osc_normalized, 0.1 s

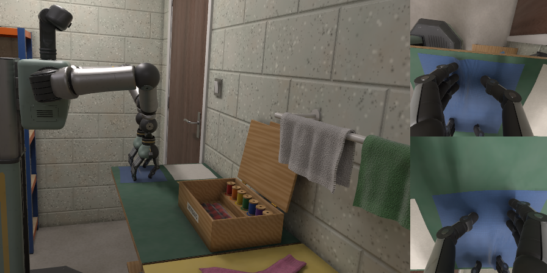R 465 -82 18, 1 1 -100, -100 -2 -1, 54, tips 0 -10 145, 23 63 147, 0 62 147, -23 62 147. L 463 86 19, -1 0 -100, 100 3 -1, 41, tips 0 13 146, 23 -46 148, 0 -46 148, -23 -46 148. Base. Camera 195 -1622 527, 32 93 -20, 95 -32 6

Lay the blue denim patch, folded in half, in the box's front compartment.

[0.000, 0.000, 0.000, 0.000, 0.000, 0.000, 0.14, 0.000, 0.000, 0.000, 0.000, 0.000, 0.000, 0.000, 0.000, 0.000, 0.000, 0.000, 0.000, 0.000, 0.000, 0.000, 0.000, 0.000, 0.000, 0.66, 0.000, 0.000, 0.000, 0.000, 0.000, 0.000, 0.000, 0.006, -0.001, 0.000, 0.006, -0.001, 0.000, 0.000, 0.000]
